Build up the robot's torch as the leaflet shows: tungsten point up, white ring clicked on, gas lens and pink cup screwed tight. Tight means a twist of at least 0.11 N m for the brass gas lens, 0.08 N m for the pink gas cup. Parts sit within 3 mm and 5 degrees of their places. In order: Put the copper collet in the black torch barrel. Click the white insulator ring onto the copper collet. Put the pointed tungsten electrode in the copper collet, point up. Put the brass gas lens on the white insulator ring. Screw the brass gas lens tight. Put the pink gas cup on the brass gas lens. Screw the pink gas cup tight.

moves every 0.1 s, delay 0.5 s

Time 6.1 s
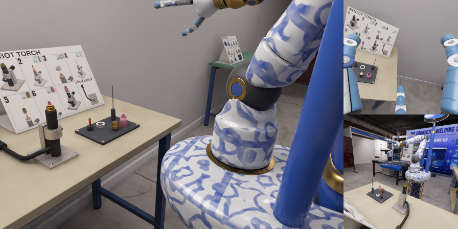C523 R502503462425523562565508575142t500418647i571541647m429541647e570463349

hold
Rt500506500i495497500m505497500
R500500500499500501500t500512500i490494500m510494500
Rt500511500i490494500m510494500
Rt500509499i491495499m509495499
Rt500506500i491495500m509495500
Rt500505500i490495500m510495500
Rt500506500i490494500m510494500
Rt500507500i490494500m510494500
R499500500499500500500t500508500i490494500m510494500
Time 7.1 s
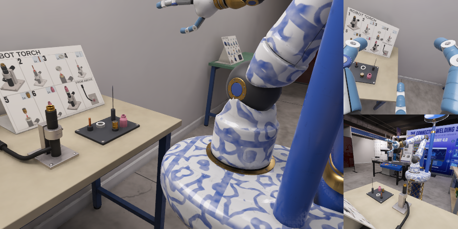C523 R502503462425523562565509575120t500431647i559534647m441534647e570463349

R496502499498499500500t500508500i490494500m510494500
R491507498495498499500t500508500i490494500m510494500
R485512496492497497500t500508500i490494500m510494500e497496510
R479516495489495495500t500508500i489494500m511494500e496494514
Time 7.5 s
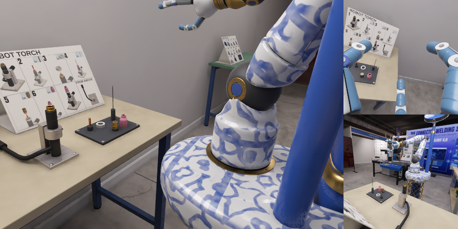C523 R502503462425523562565509575097t500439647i547527647m453527647e570463349

R476520493486495494500t500511500i491495500m509495500e493493518
R473525491484495492500t500512500i495497500m505497500e491492520
R472527489483496490500t500512500i497498500m503498500e488491523
R472529489483498489500t500503499i498499499m502499499e485491523
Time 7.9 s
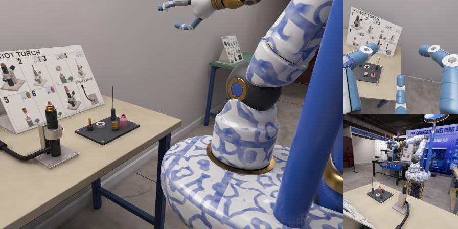C523 R498506461424529558563514576072t500449647i535520647m465520647e569462351

R472529489484500488500t500508497i487493495m513493495e482492525
R472528490486501487500t500503500i499500500m501500500e481493524
R473526490488502487500t500503501e479494523
R473524491490504488500t500502501e477495521
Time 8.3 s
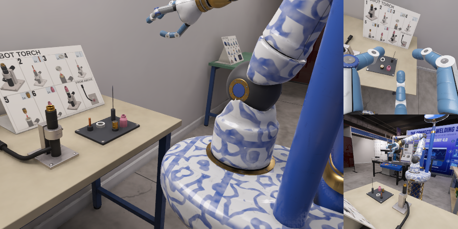C523 R488516458424547545560524576052t500461647i527516647m473516647e567459358

R473521492493505489500t500507498i492495497m508495497e476496519
R473518492496505491500t500501500i501500500m499500500e477497516
R474515492498505493500t500499501e478499514
R475512493499505494500e480500511
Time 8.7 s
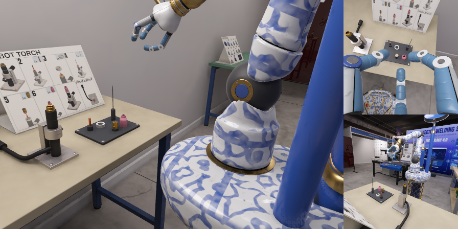C523 R474531452438572530566529569041t500468646i523514646m477514646e557455371

R477509494500504496500
R481506494501503498500
R485504495501503499500
R490503496
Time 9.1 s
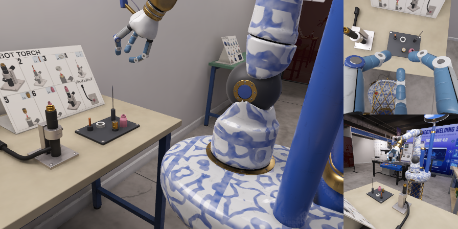C523 R463540449452583528575523562039t500471646i523513646m477513646e546454379

R495502498
hold
hold
R497506502499500499500
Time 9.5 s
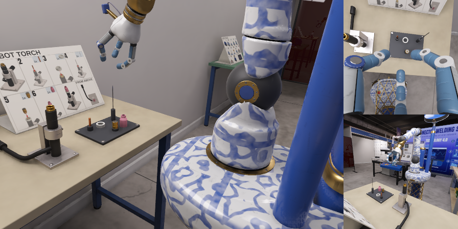C523 R454544447458585532580518558043t500470647i525514646m475514646e539454382

R492515506498500498500
R485526510496501495500
R481535513494501492500
R479540514492501490500
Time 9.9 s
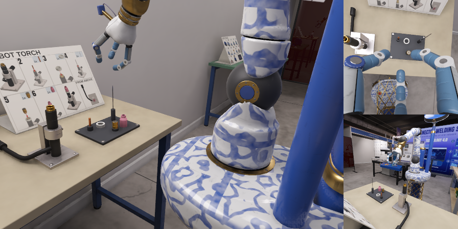C523 R453544446458585532580518557043t500470647i525515646m475514646e538454382

R479542514491502490500
R479542514491502489500
R479542514491502489500
R480543514491502489500
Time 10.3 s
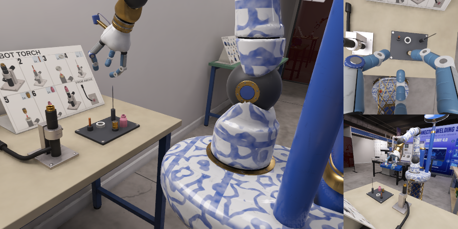C523 R448555450465590527582515556043t500470647i525515646m475514646e525457390

R481544513492501489500
R483542511493501491500
R487538509494501493500
R492529506497501496500
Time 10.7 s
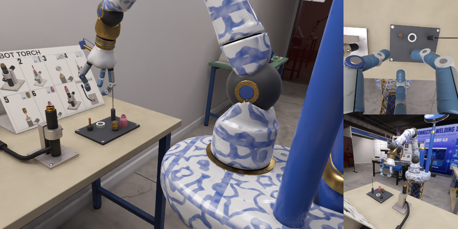C523 R439575456482598513585508551043t500470647i525515646m475514646e503469403

R496519503498501498500
R499509501
hold
hold
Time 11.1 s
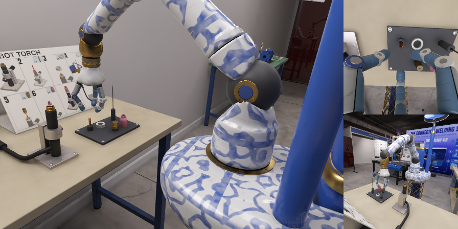C523 R432593461498600501587501549043t500470647i525515646m475514646e487488414

hold
hold
R499502499t500503500i498499500m502499500
R499505499500500499500t500505500i496498500m504498500
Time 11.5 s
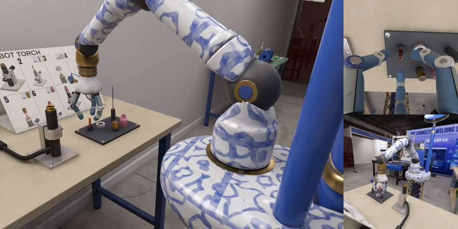C523 R431599462500600500587500548043t500470647i525515646m475514646e484493416

R499507500t500505500
R499507500t500505500i496498500m504498500
R500506500t500504499i496497499m504497499
R500505500t500513495i484491493m516491493
R500503500t500503499i497498499m503498499
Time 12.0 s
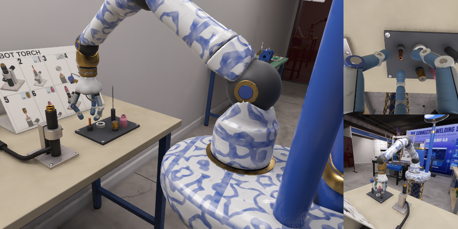C523 R431599461500600500587500548040t500472647i524514646m476514646e483494416

Rt500497501i503502502m497502502
hold
hold
R500499501t500499501
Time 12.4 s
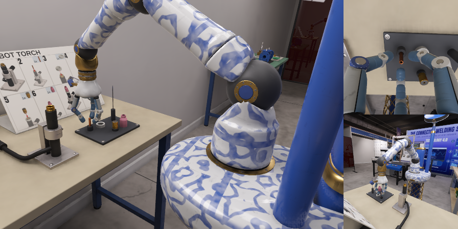C523 R431602461501600500587500548030t500477647i520512646m480512646e483495417

R499498501
hold
hold
hold
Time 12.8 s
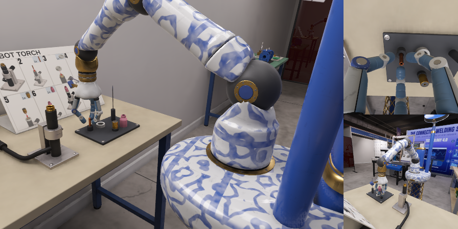C523 R431603461501600500587500548027t500478646i518511646m482511646e483496417

Rt500506500i496497500m504498500
hold
Rt500506500i496497500m504497500
Rt500506500i495498500m504497500
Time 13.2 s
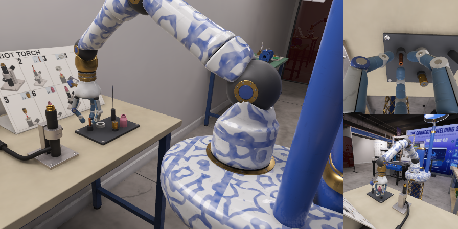C523 R430602462501600500587500548028t500478647i519511647m481511647e482496417

Rt500506500i495498500m504497500
Rt500506500i495498500m505498500
Rt500506500i495497500m505498500
Rt500506500i495497500m505497500
Rt500505500i495497500m505497500
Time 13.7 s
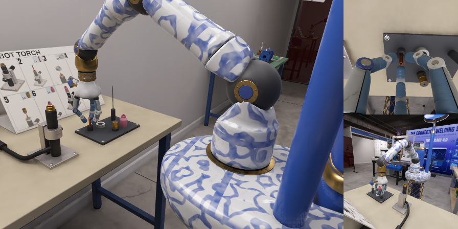C523 R430602462501600500587500548016t500485647i515508647m485508647e482496417

Rt500503498i496497497m504497497
Rt500506496i492495494m508495494
hold
R500496500t500505497m507497496
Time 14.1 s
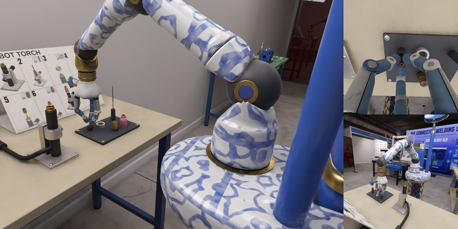C523 R430602462501600500587500548005t500492647i510506648m490506647e482496417

R500489500
R500482499
R500478496
R497472488
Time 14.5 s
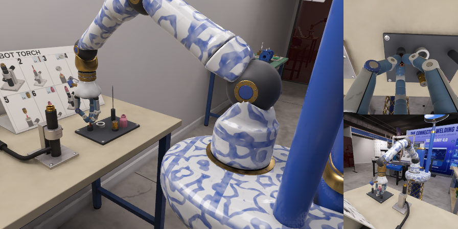C523 R430602462501600500587500548003t500493647i509505647m491505646e482496417

R494466478
R492463470500501500500
R491463466
R491464464i492497496m508498496
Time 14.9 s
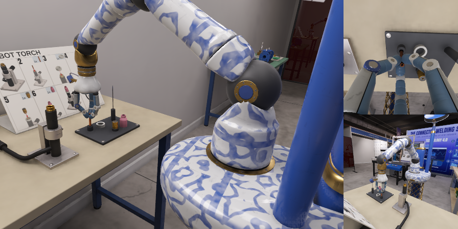C523 R430595461500600500587500548003t500493646i509505647m490505646e484492415

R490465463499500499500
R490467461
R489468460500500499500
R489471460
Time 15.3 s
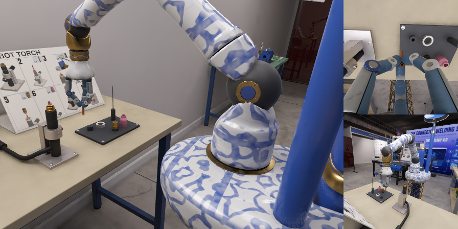C523 R426580449500600500588500548003t500493646i509505647m490505646e487482406

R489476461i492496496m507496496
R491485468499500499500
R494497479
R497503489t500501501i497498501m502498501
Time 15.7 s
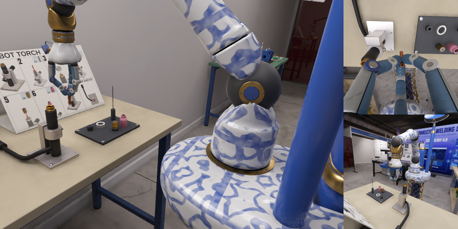C523 R422564432500600500588499548002t500494646i510505647m491505646e490476396

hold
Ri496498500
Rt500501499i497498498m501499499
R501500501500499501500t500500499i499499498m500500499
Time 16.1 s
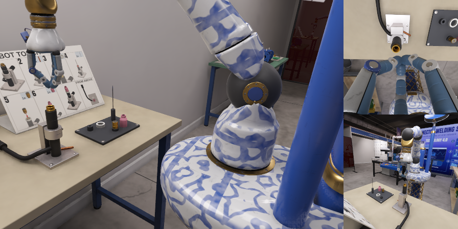C523 R417558418501600500588499548000t500495646i507505646m493505645e490474390

R503501502501496502500t500494499i504502498m496502499
R506502504502493503500t500490499i507505499m493504499
R508503507502490505500t500490500i507505500m493504500
R510504509502487506500
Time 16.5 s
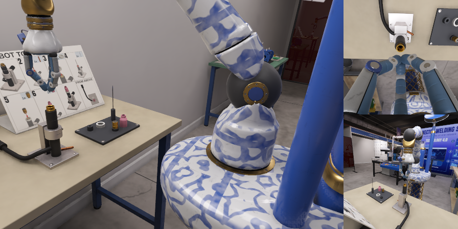C523 R417558417502600500588499548000t500493647i507504648m492505647e490474389

R512504510503486507500
R512504510503485507500t500499500
R512505510503485507500i501500500
R512505510503485507500
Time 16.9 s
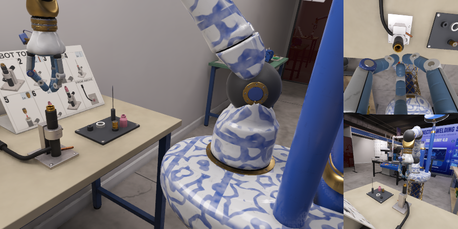C523 R419560419496600502583502556015t500485646i513508646m487508646e494471389

R512505510502485507500
R512505511502485507500
R512505511503485507500
R511505510503485508500
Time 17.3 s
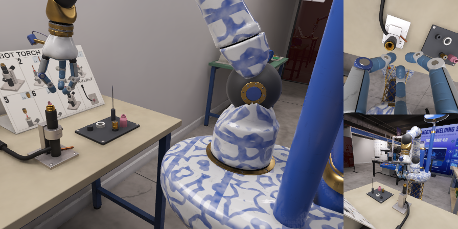C523 R424562423485599504567507574020t500482646i515509647m484509647e502466391

R511506509503485508500
R510509509503485507500
R508511507502484507500
R505513505502484507500
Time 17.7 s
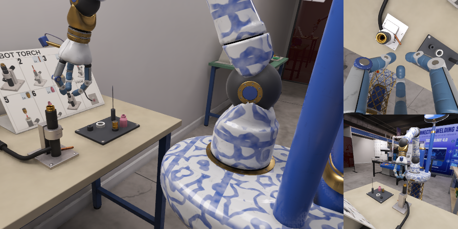C523 R429564428473596503547510588020t500482646i516509647m484509647e509463394

R504515504503485507500
R503516503503485507500
R503517503502484507500
R502517503502484507500
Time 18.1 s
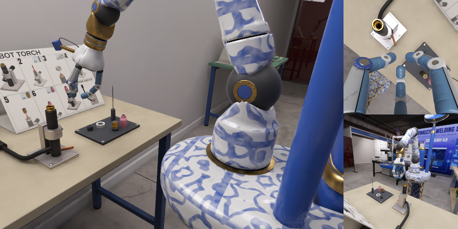C523 R433568431462592499523511597020t500482646i516509647m484509647e515462399

R502517503503485508500
R503517502503485508500
R503517503502484507500
R502517503502484507500
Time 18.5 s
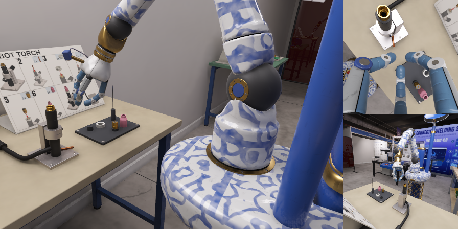C523 R434575432453588492499508600020t500482646i516509647m484509647e517465409

R501516502502485508500
R501516502502485508500
R501517503503485508500
R499518501503485508500
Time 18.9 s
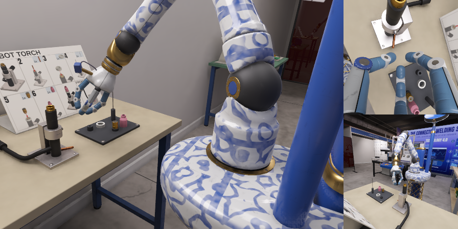C523 R435582433447583485478503597020t500482646i516509647m484509647e521469420

R497519499502484507500
R494520498502484507500
R490521497503485507500
R489520496503486507500
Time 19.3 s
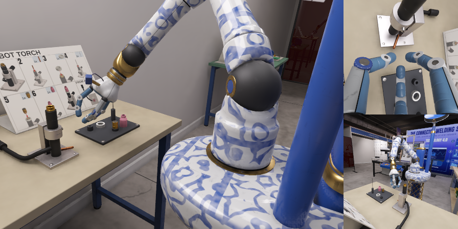C523 R435590433442577473453495588020t500482646i516509647m484509647e527483439

R489518495502488506500
R491514496502491505500
R494510497501494503500
R497505499501497502500
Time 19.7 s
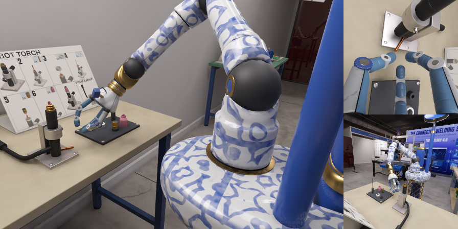C523 R433598432441572463436486575020t500482646i516509647m484509647e528493447

hold
R500500500500500500500
hold
hold
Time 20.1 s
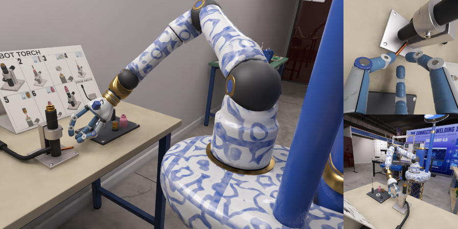C523 R429605430442568455425478562020t500482646i516509647m484509647e524507453

R499500499
R498501498
R497502497
R497502497
R497502497
